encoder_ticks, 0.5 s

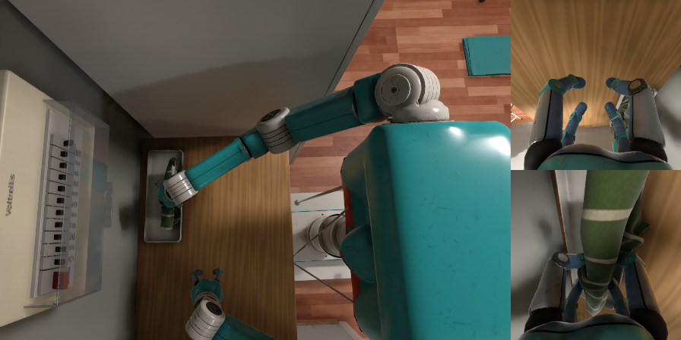R joints 44 8 -28 54 15 -68 -103, 605 -155 55, 39 -1 -92, -64 71 -29, 24, tips 0 -18 122, 19 0 122, 0 20 122, -20 0 122. L joints 31 10 -24 85 34 -93 -101, 478 99 101, 10 -29 -95, 73 67 -13, 44, tips 0 29 123, 29 0 123, 0 -29 123, -29 0 123. Torso joints 560. Base. Camera 337 -31 1111, -1 -18 -98, -100 5 0
2544,2137,1724,2659,2221,1273,880,24,0,-18,122,19,0,122,0,20,122,-20,0,122,2403,2162,1776,3013,2436,994,897,44,0,29,123,29,0,123,0,-29,123,-29,0,123,560,0,0,2048

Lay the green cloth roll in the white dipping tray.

2603,2105,1725,2482,2219,1410,863,21,0,-17,121,18,0,121,0,17,121,-18,0,121,2403,2162,1776,3013,2436,994,897,44,0,28,123,30,0,123,0,-30,123,-29,0,123,560,0,0,2048
